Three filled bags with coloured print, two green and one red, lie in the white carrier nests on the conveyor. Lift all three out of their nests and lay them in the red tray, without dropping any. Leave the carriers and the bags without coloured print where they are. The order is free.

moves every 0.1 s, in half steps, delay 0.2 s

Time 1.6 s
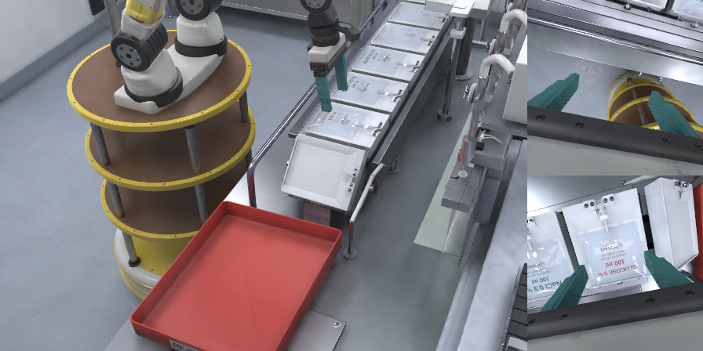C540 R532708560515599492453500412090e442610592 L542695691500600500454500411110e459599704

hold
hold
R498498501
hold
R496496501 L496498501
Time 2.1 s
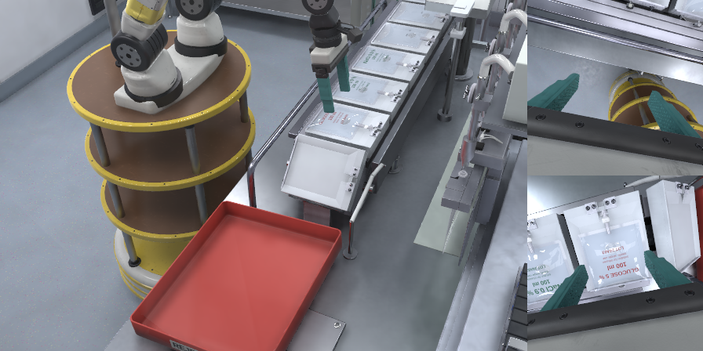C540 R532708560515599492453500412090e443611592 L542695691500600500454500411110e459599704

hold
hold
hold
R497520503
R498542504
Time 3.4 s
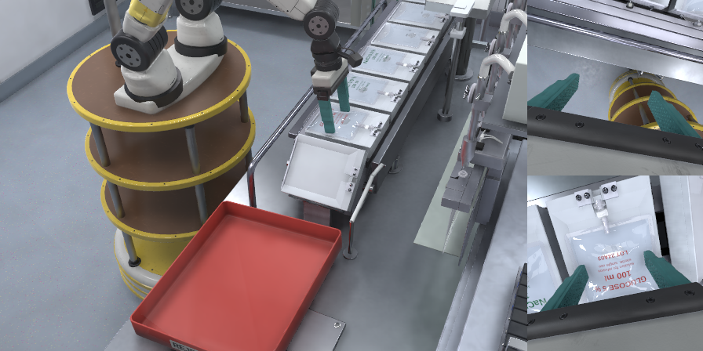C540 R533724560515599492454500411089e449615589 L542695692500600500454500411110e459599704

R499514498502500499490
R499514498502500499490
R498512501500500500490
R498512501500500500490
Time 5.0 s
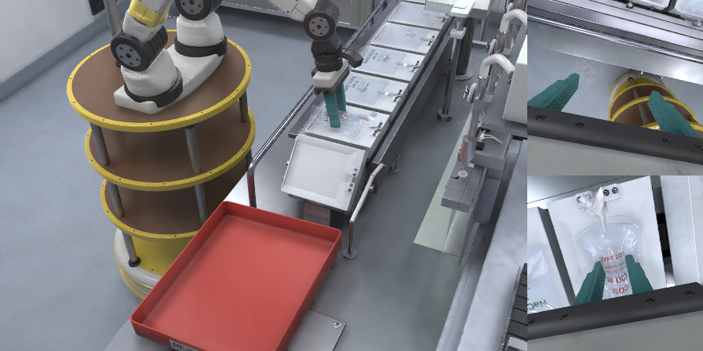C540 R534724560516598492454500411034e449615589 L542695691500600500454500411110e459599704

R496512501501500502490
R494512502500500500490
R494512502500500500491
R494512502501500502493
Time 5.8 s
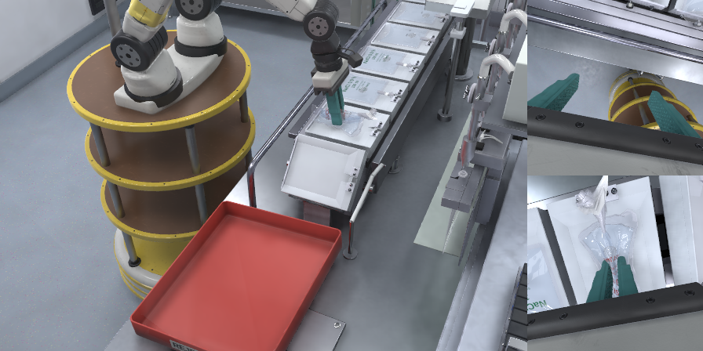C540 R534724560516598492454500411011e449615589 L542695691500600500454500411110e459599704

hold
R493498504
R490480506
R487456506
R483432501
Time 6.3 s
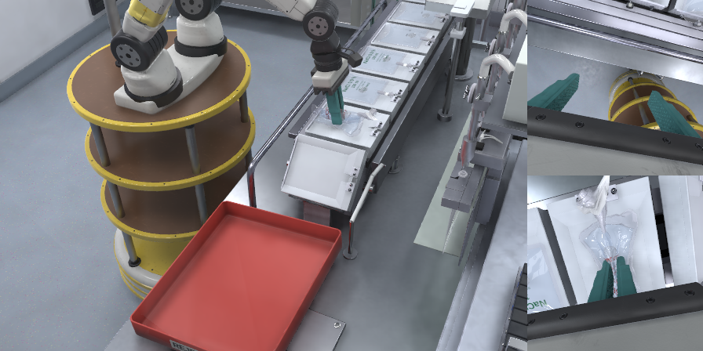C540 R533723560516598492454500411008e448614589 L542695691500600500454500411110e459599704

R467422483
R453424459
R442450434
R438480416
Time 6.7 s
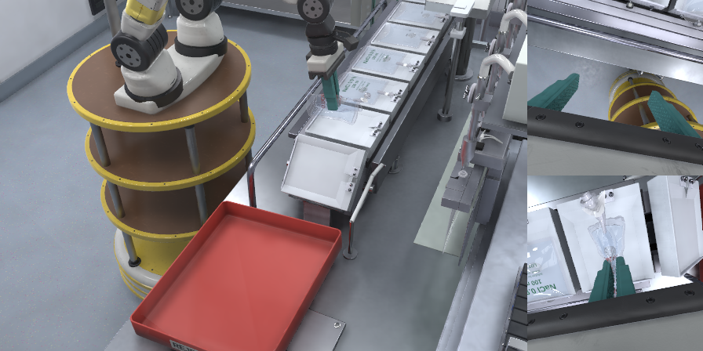C540 R529711559516598492454500411007e441610591 L542695692500600500454500411110e458599704

R434496409
R434500409499500498500
R433504410
R433508410
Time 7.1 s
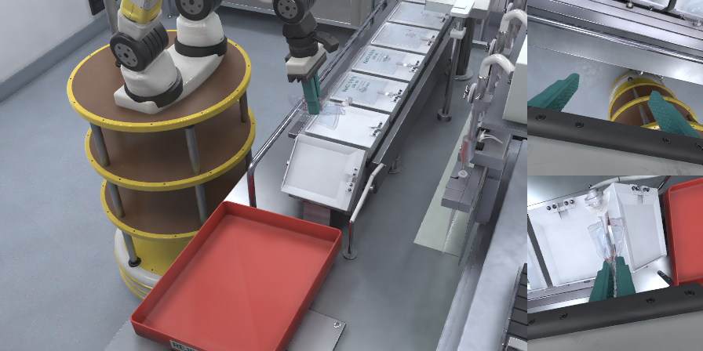C540 R516705542516598492454501411007e433608588 L542695691500600500454500411110e459599704

R434514412
R435522413
R435528416497500500500
R435532416
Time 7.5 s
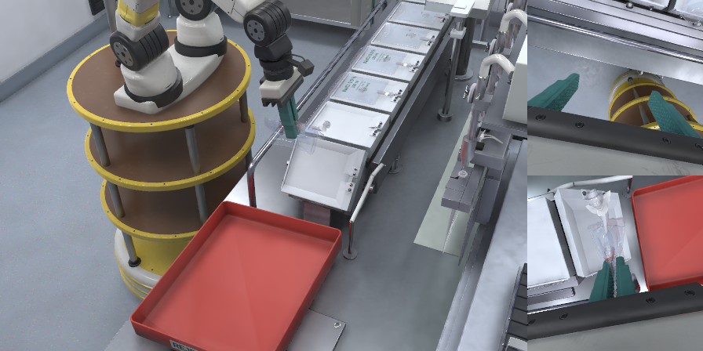C540 R502707522516598492454500411007e428609582 L542695691500600500454500411110e459599704

R435536419499500498500
R436542420
R436542420
R438544422499502498500
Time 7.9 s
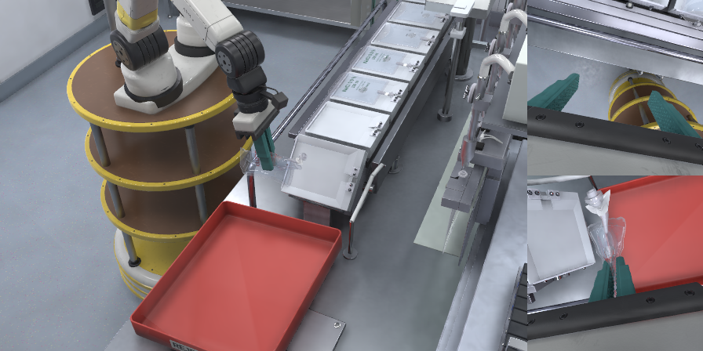C540 R490713506517598491454500411007e426613573 L542695691500600500454500411110e459599704

R438546422
R438546422
R438546422497500500500
R438544422
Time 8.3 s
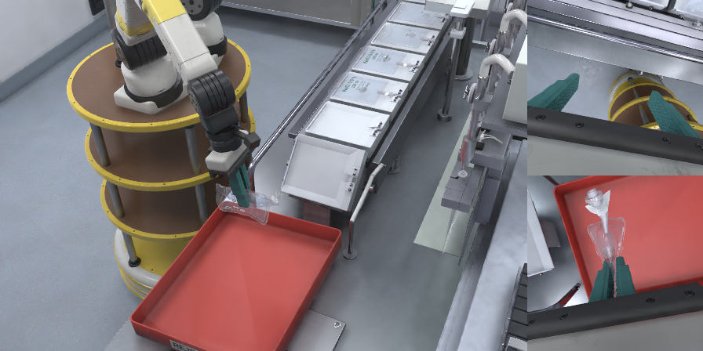C540 R475725486518598491453500412007e424621562 L542695691500600500454500411110e459599704

R439544423499500498500
R440548425
R444556427
R455566433
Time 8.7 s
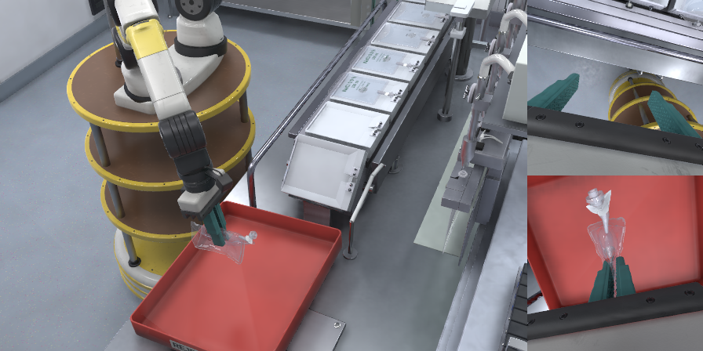C540 R462735468518598491454500411007e420632550 L541695691500600500454500411110e459599704

R472572448
R488572463
R498562478
R503548487
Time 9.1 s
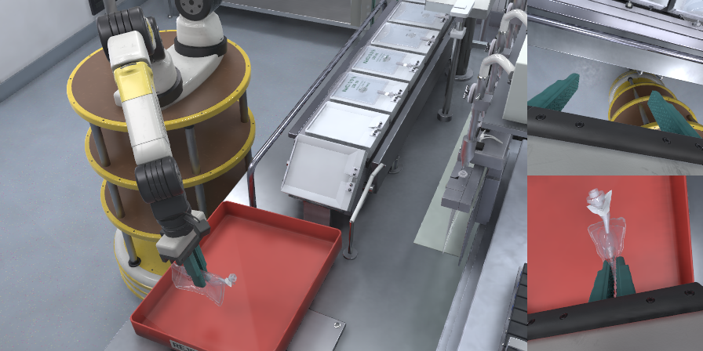C540 R452748455518598491454501411007e418648538 L541695691500600500454500411110e459599704

R503530495
R502518499
R501510502
hold
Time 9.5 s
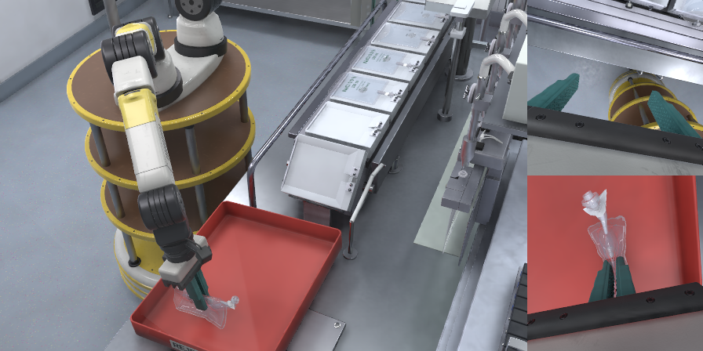C540 R452761450518598491454500411007e418657534 L541695691500600500454500411110e459599704

R500502503
hold
R500502503500500500540
R500498503500500500540
R498494504500500500540
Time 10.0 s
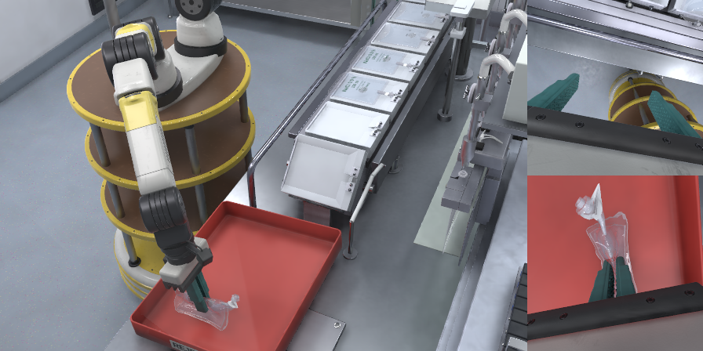C540 R452762450518598490454500411007e419658533 L541695691500600500454500411110e459599704

R498494504500500500540
R498496501499500498540
R498496501499500498529
R500496503500500500500
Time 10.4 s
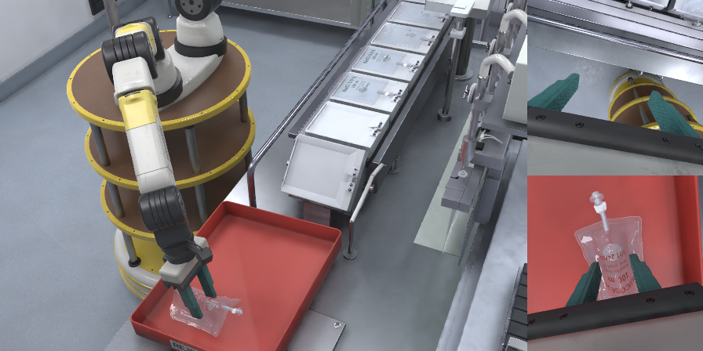C540 R452762450518598490454500411047e419658534 L542695691500600500454500411110e459599704

hold
R500498503
hold
hold
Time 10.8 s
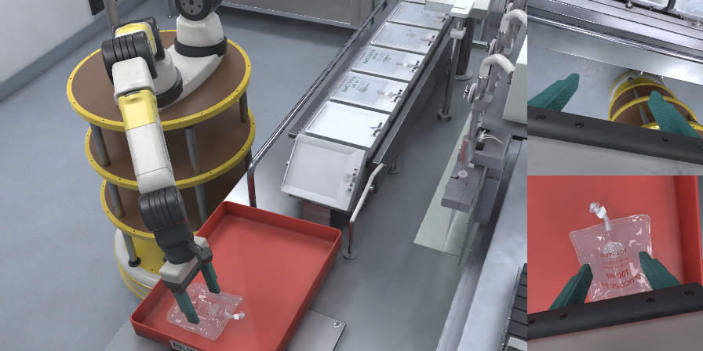C540 R452762450518598490454500411075e418657534 L541695691500600500454500411110e459599704

R495478507
R495456512
R495432522
R500418531
R512412545
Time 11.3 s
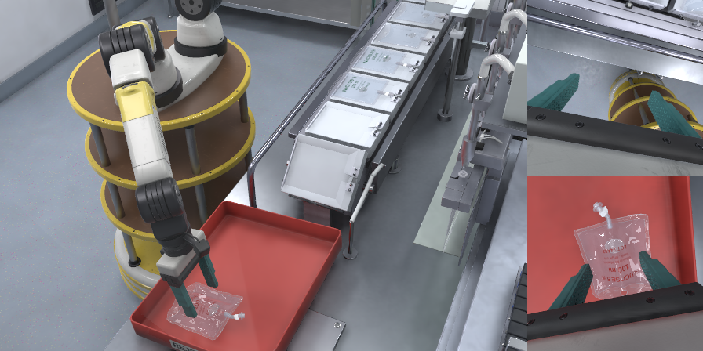C540 R452756451518598490454500411075e418654535 L541695691500600500454500411110e459599704

R526416562
R541430575
R552444581501500502515
R559452583
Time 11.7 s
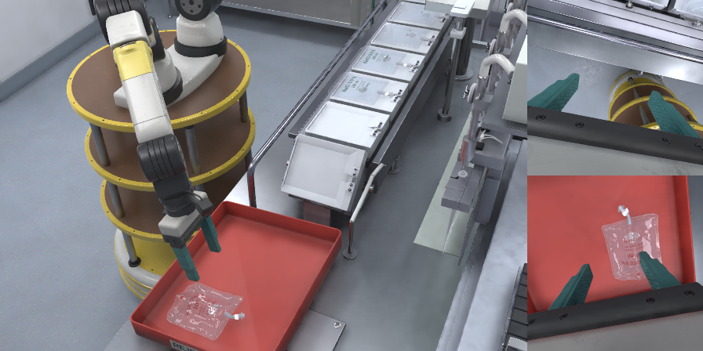C540 R455738462518598490454499411075e417638544 L541695691500600500454500411110e459599704

R559454583
R560456585
R560456585
R559456583
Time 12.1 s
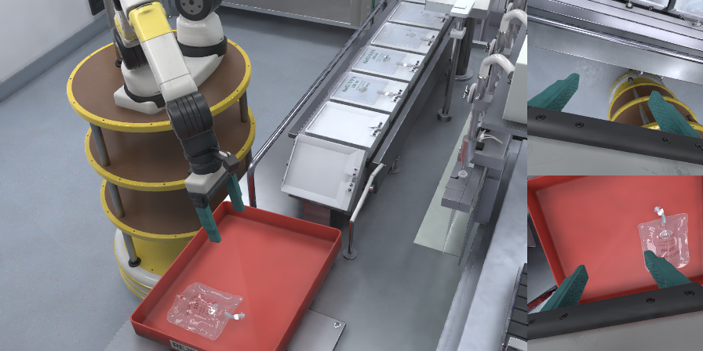C540 R467729478518598490453499412090e421624557 L542695691500600500454500411110e459599704

R559456583
R560456585
R559458586501500502500
R559462586
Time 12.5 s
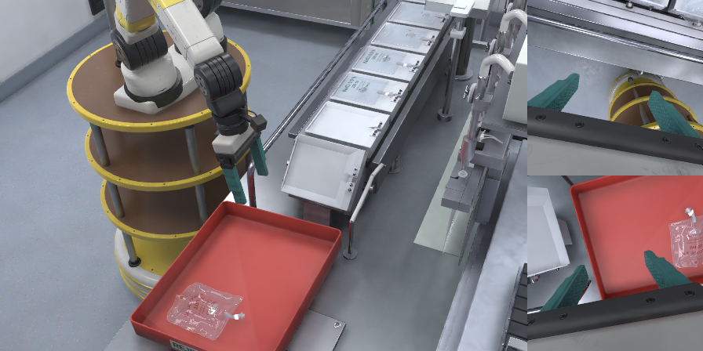C540 R482718498518598490453499411090e423615569 L542695691500600500454500411110e459599704

R559468586
R560472588503500500500
R561478589
R563482591
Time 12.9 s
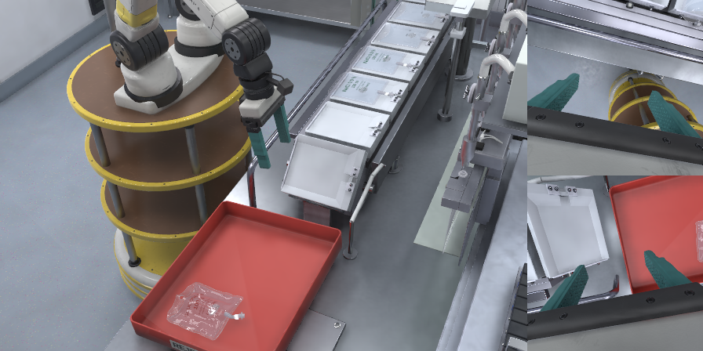C540 R494711514517598490453499412090e425610579 L542695691500600500454500411110e459599704

R561486592
R560492593
R560496593501498502500
R560500593
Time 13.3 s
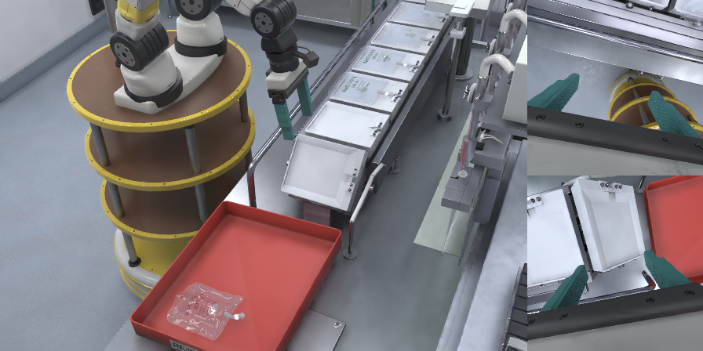C540 R507708534517598491453500412090e428607586 L542695691500600500454500411110e459599704

R558500592
R558500592
R560500593500500500500
R560502593
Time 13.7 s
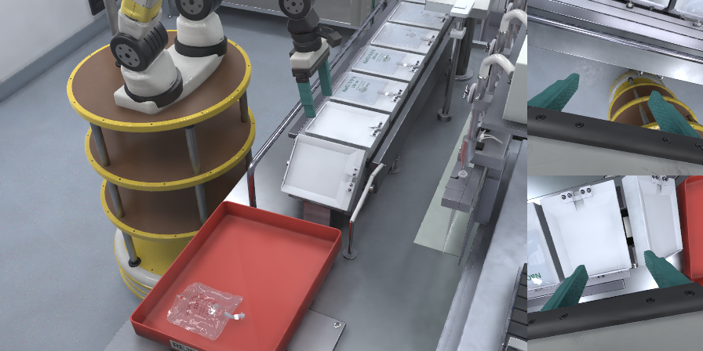C540 R521707554516598492454500411090e434607592 L542695691500600500454500411110e459599704

R558500592
R558500592
R557500590
R552500581
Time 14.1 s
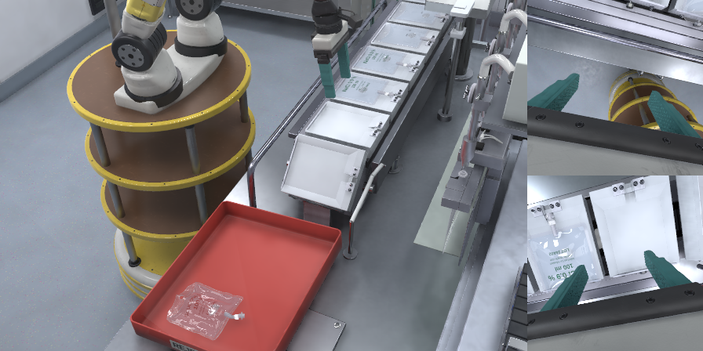C540 R536708577515598491454500411090e443609597 L542695691500600500454500411110e459599704

R545500569
R532500551
R520500533
R508500516
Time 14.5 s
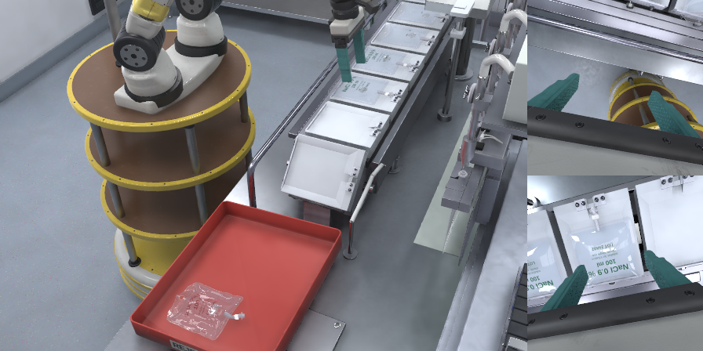C540 R547708594515598491454499411090e452612604 L542695692500600500454500411110e458599704

R501498504
hold
hold
hold
hold
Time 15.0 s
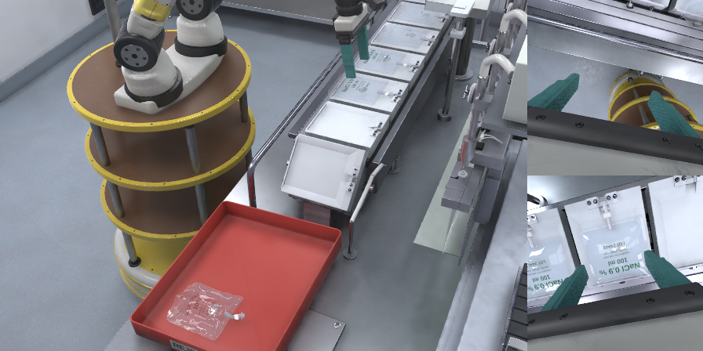C540 R549708597516598491454500411090e455613605 L542695692500600500454500411110e458599704

R496498498
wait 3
R500520497
R503542495
R505554493
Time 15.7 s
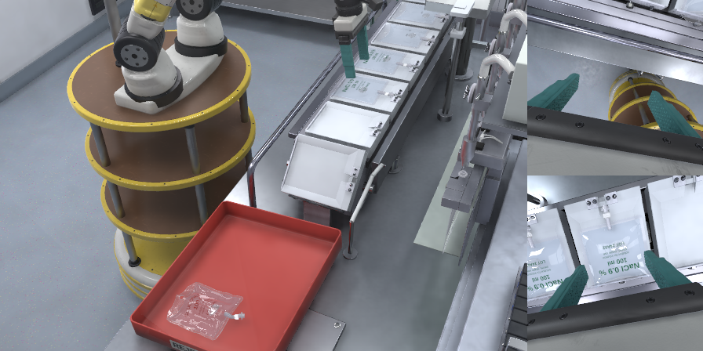C540 R549708597516598492454500411090e455613605 L542695692500600500454500411110e459599704

R503556495500498500500
R505550496
R505540496
R500526497
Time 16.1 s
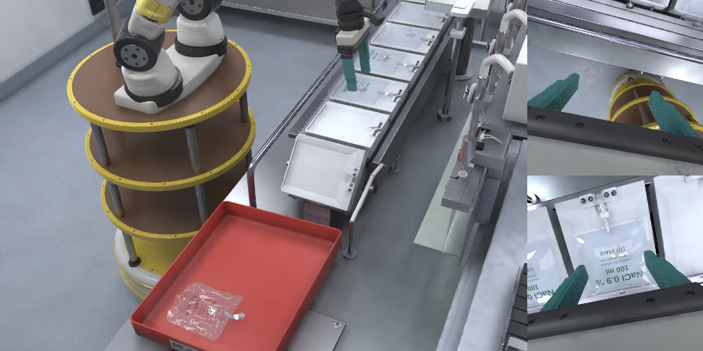C540 R551719596515598492454500411090e459616604 L542695692500600500454500411110e459599704

R499518498
R499514498500500500490
R499514498501500502490
R497514497500500500490
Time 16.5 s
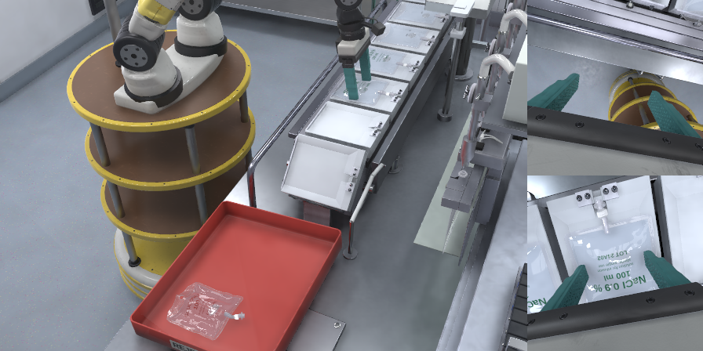C540 R552724595516598492455500411089e462618604 L542695692500600500454500411110e459599704

hold
R496512498502500499490
R497512500502500499490
R497512500500500500490
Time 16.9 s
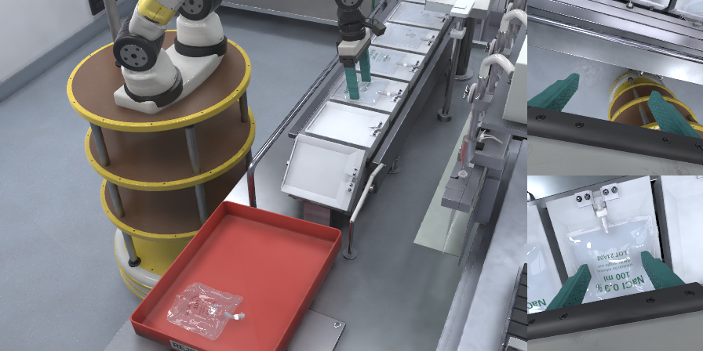C540 R552724595515598491455499411081e462619604 L542695692500600500454500411110e459599704

R497512500500500500490
R496512498500502500490
R496512498500500500490
R494512499501500502490
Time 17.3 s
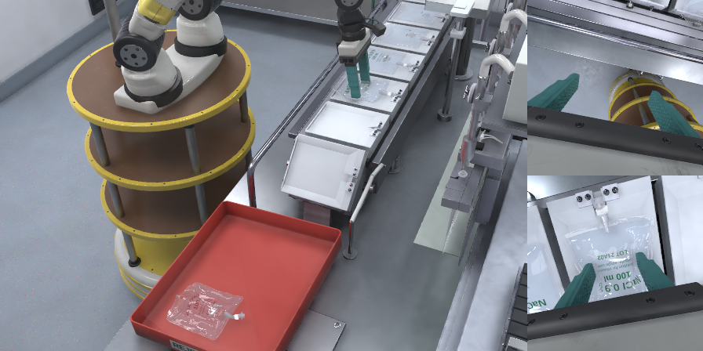C540 R552724595516598492455500411066e462619604 L542695692500600500454500411110e459599704

R494512499501500502490
R494512499500500500490
R494512499498500501490
R494512499498500501490
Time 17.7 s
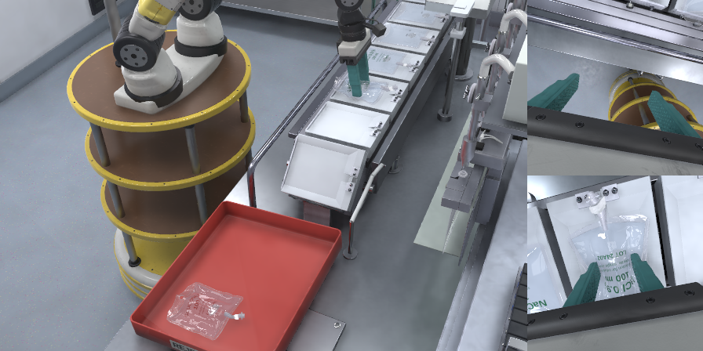C540 R552724595516598492454500411050e462619604 L542695692500600500454500411110e459599704

R494512499501500502490
R494512499501500502490
R494512499498500501490
R496512501498500501490
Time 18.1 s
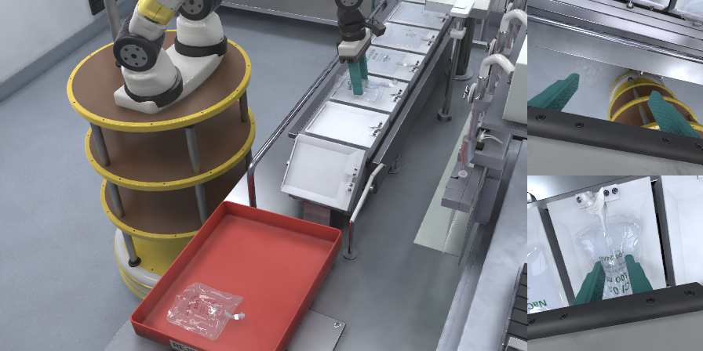C540 R552724595516598492454500411033e462619604 L542695692500600500454500411110e459599704

R496512501501500502490
R494512499501500502491
R494512499500500500491
R494512499500500500493
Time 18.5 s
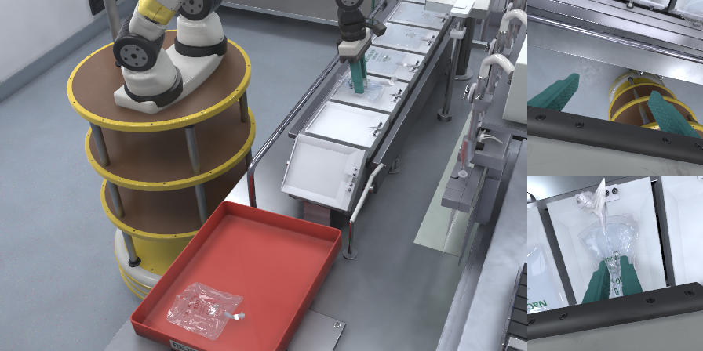C540 R552724595516598492454500411018e462619604 L542695692500600500454500411110e459599704

R493512501501500502494
R493514501501500502495
R494514499498500501495
hold
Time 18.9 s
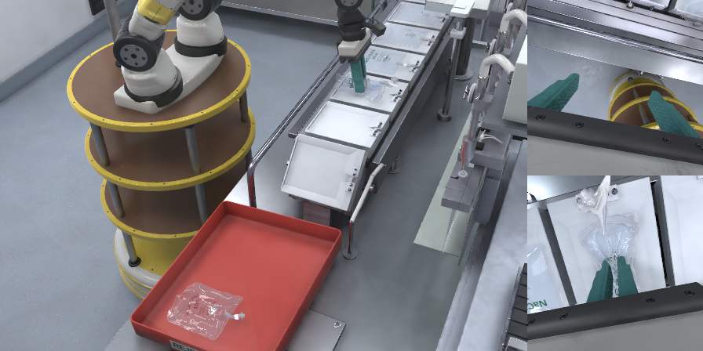C540 R552724595516598492454500411010e462618604 L542695692500600500454500411110e459599704

hold
R493514501501500502500
R493512501
R491500502
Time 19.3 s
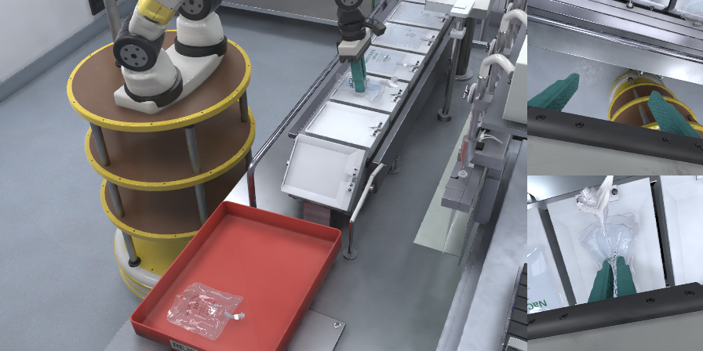C540 R552724595516598491454500411008e462618604 L542695692500600500454500411110e459599704

R490482503
R487458506
R483434501
R472420482
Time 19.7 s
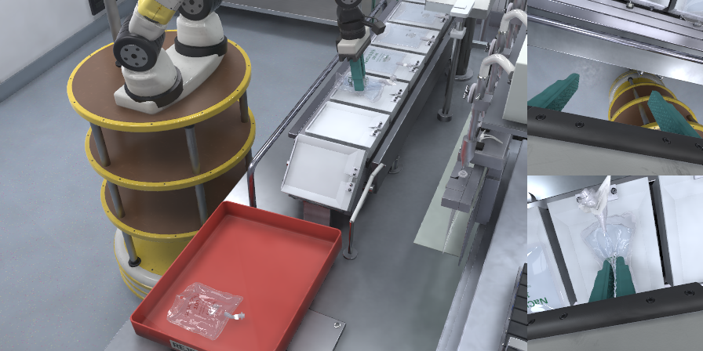C540 R551722595516598492454500411006e461618604 L542695691500600500454500411110e459599704

R460424458
R451450432
R448478413
R446494404
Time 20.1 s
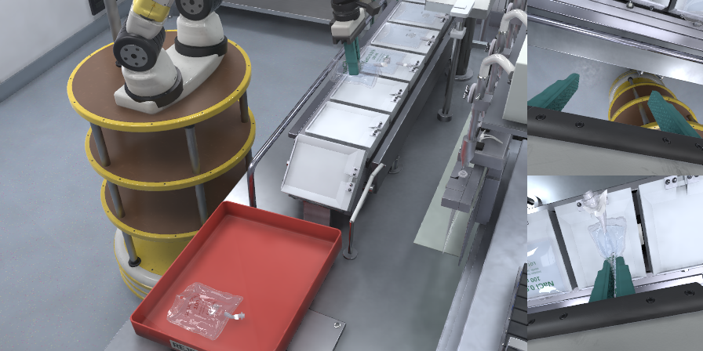C540 R547709593516598492454500411006e452612603 L542695692500600500454500411110e459599704

R446496404
R446498404
R449498404499500498500
R449498404
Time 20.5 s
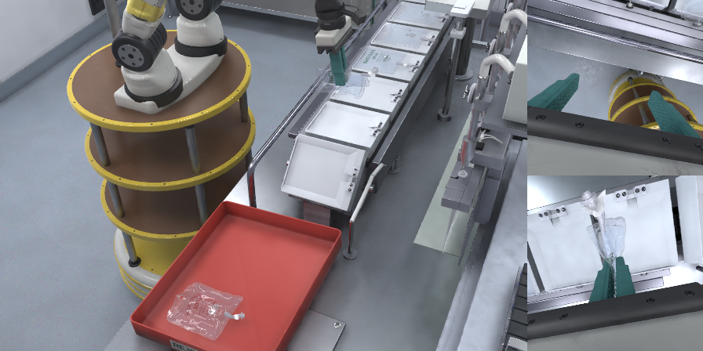C540 R535705571516598492454500411006e443609596 L542695691500600500454500411110e459599704

R448498406
R446498404
R448498406499502498500
R448502406
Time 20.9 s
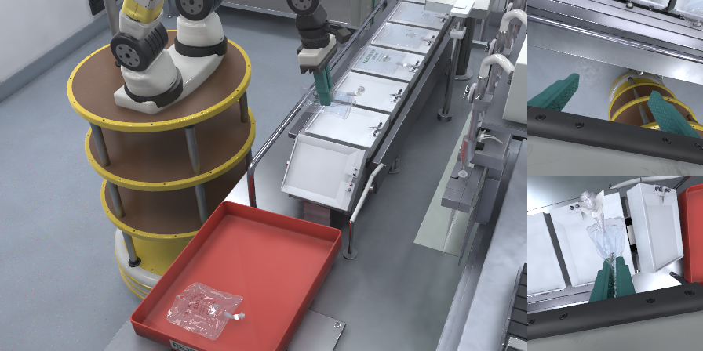C540 R525705553516598492455500411006e437609590 L542695691500600500454500411110e459599704

R446506407
R446512407
R447520409
R449528410499500498500
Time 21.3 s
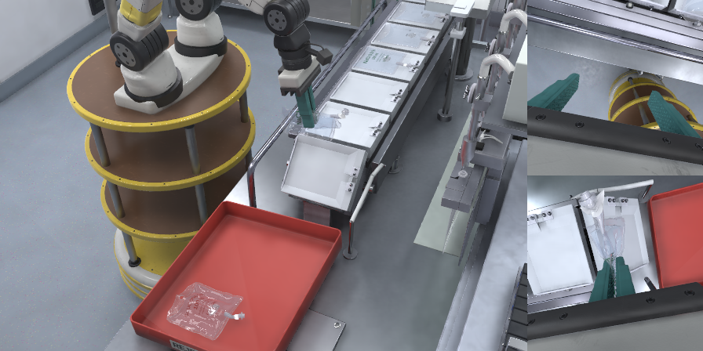C540 R513706530517598491454500411006e433610584 L542695691500600500454500411110e459599704

R448532413e490526451
R448538416
R448546419
R450552422
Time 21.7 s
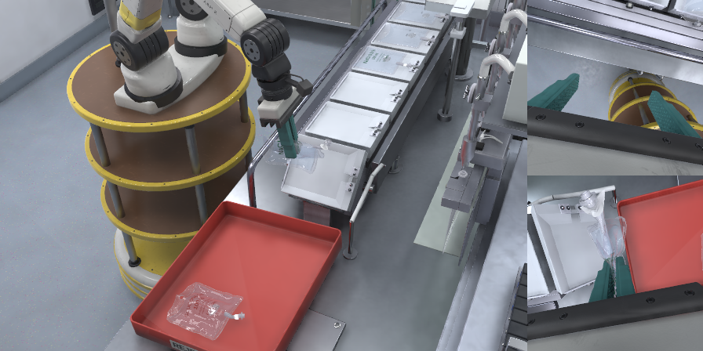C540 R502712510517598491454500411006e431614574 L542695691500600500454500411110e459599704

R452554423
R451554426497502497500
R451556426
R451556426
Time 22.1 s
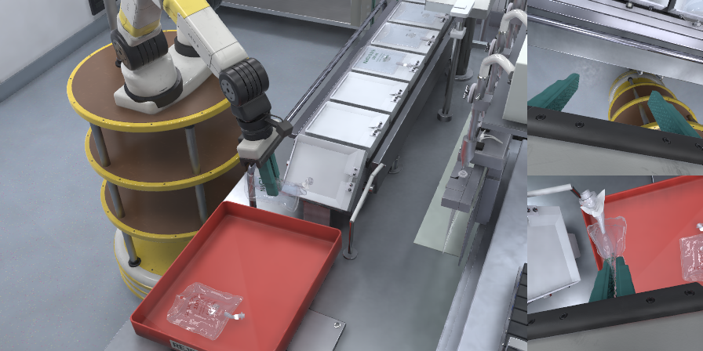C540 R491723492517598491454500411006e430622563 L542695691500600500454500411110e459599704

R454558426
R460566430
R469574438
R482576453
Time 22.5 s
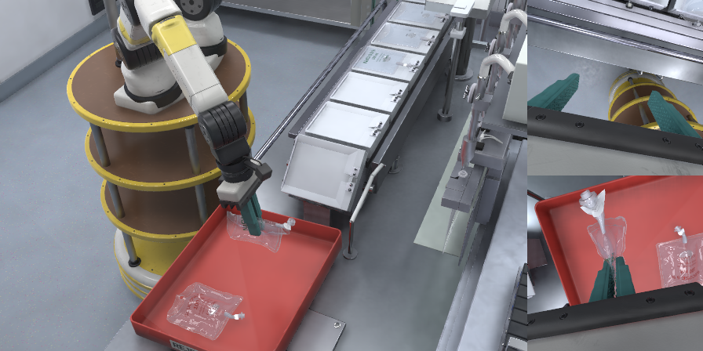C540 R481736475519598491453500412006e428633551 L542695691500600500454500411110e459599704

R492572468
R499560480
R504548489
R505532496
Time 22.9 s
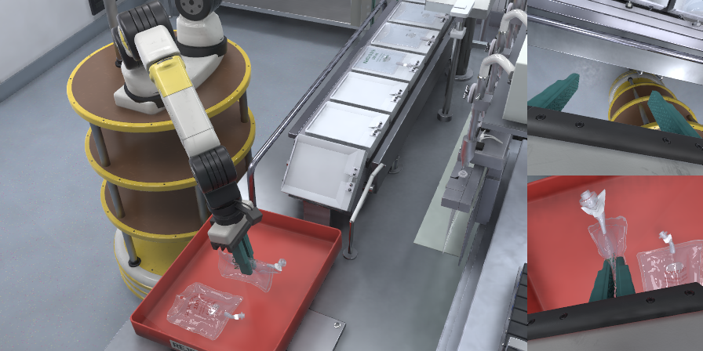C540 R477751465519598491453501411006e429647541 L541695691500600500454500411110e458599704

R502518499
R500506500498500501490
hold
hold
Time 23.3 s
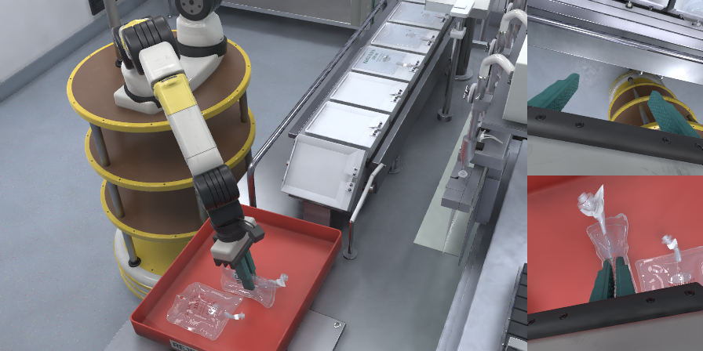C540 R477761462519598490453500412006e430653539 L541695691500600500454500411110e458599704

hold
hold
hold
hold
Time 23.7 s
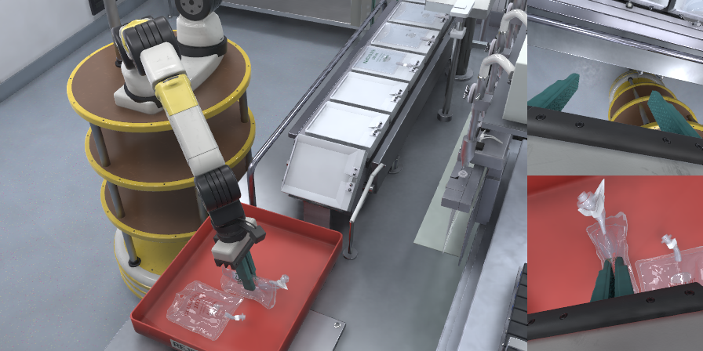C540 R477761462518598490453499412004e430653539 L541695691500600500454500411110e459599704

R498496501502500499540
R497492503502500499540
R497494503499500498540
R500496503499500498540
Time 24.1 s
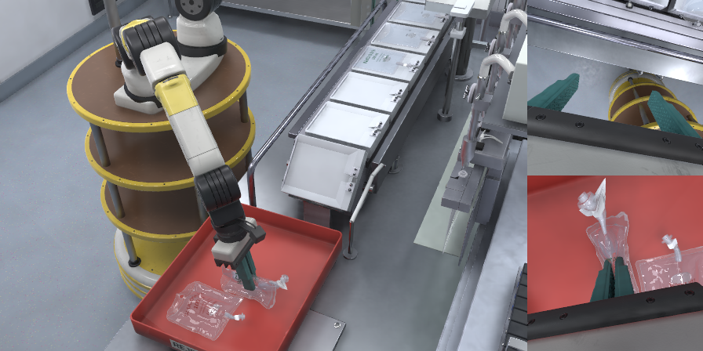C540 R477761462518598490453500412004e430653539 L542695691500600500454500411110e459599704

R500498503500500500540
R498498501500500500540
R498496501500498500531
hold
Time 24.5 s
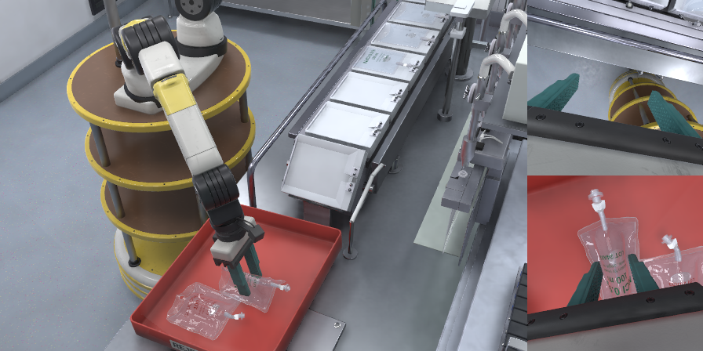C540 R477760462518598491453500412044e430652539 L541695691500600500454500411110e459599704

hold
hold
hold
hold
